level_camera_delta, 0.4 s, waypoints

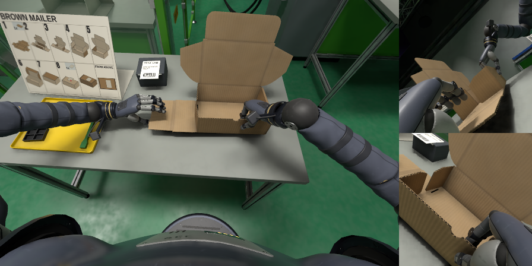R 150 504 345, -20 98 0, -23 -5 97, 0, tips 17 39 124, 21 52 126, 7 49 124, -12 45 121, -27 49 109. L -160 529 398, 78 62 9, -62 78 -8, 76, tips 15 -1 124, 21 -92 126, 4 -92 125, -12 -93 122, -28 -94 107. Camera 1379, 0 85 53, 100 0 0

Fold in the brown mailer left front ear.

R500499500500500500501t503539477i498475487m498490494r501498499l500500500 L508498502500500500501t500500500i500500500m500500500r500500500l500500500
